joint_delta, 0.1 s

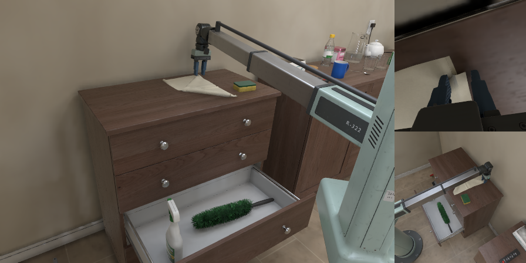R joints -41 97 311 314 4 -97 3, 878 750 924, -5 5 -100, 62 -78 -7, 33. Camera -583 432 1355, 86 19 -47, 23 -97 3

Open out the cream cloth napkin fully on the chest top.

R499496499499500504501500
